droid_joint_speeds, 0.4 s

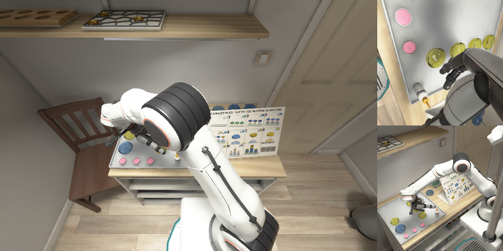R joints -51 34 94 -53 82 1, 433 298 151, -30 -75 -59, 74 21 -64, 107, tips 22 -9 177, 29 142 178, 7 98 168, -14 57 94, -30 55 85. Torso joints 586. Base. Head 0 50. Camera 18 159 828, 64 0 -77, 0 -100 0

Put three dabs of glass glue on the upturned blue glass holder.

[0.00, 0.00, 0.00, 0.00, 0.00, 0.00, 0.00, -0.001, -0.005, -0.001, 0.005, 0.007, -0.003, 0.002, 0.052, 0.003, 0.000, 0.000, 0.000, 0.000, 0.000, 0.000, 0.000, 0.000, 0.000, 0.000, 0.00, 0.00]
